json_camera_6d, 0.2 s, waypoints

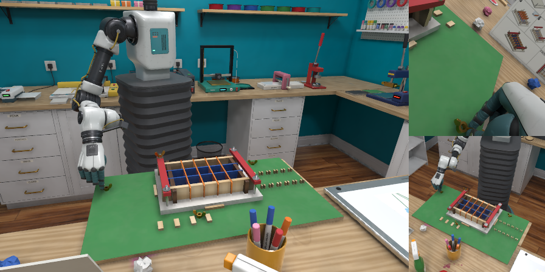R -335 159 858, -2 92 39, 27 38 -88, 0, tips 15 40 125, 16 53 126, 6 44 68, -10 40 60, -21 39 55. Base. Camera 522, 2 -92 -39
{"arm": {"position": [-0.335, 0.159, 0.858], "rotation": [0.962, -0.089, 0.259, 0.273, 0.383, -0.883], "gripper": 0.000, "thumb": [0.015, 0.040, 0.125], "index": [0.016, 0.053, 0.126], "middle": [0.006, 0.044, 0.068], "ring": [-0.010, 0.040, 0.060], "little": [-0.021, 0.039, 0.055]}, "base": [0.000, 0.000, 0.000]}

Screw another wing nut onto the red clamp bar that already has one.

{"arm": {"position": [-0.335, 0.140, 0.850], "rotation": [0.962, -0.089, 0.259, 0.273, 0.383, -0.882], "gripper": 0.000, "thumb": [0.016, 0.047, 0.123], "index": [0.018, 0.046, 0.124], "middle": [0.006, 0.044, 0.066], "ring": [-0.010, 0.041, 0.059], "little": [-0.021, 0.040, 0.053]}, "base": [0.000, 0.000, 0.000]}
